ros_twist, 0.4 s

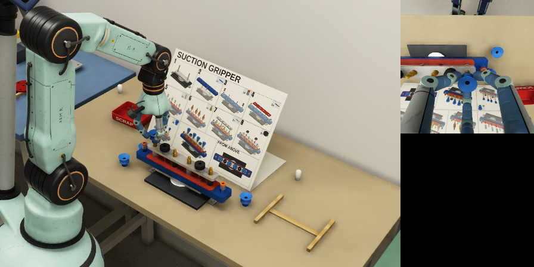R 290 63 989, -1 0 -100, 24 97 0, 27, tips 0 -21 146, 19 11 146, -19 11 147. Base. Camera -428 -1112 1966, 49 65 -58, 81 -59 2

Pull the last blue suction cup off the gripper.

twist: {linear: {x: -0.001, y: 0.001, z: 0.023}, angular: {x: 0.00, y: 0.00, z: 0.00}}
gripper: {position: 0.008}
thumb: {thumb_x: 0.000, thumb_y: 0.024, thumb_z: -0.012}
index: {index_x: -0.029, index_y: -0.016, index_z: -0.017}
middle: {middle_x: 0.029, middle_y: -0.014, middle_z: -0.018}
cmd_vel: {linear: {x: 0.000, y: 0.000}, angular: {z: 0.000}}
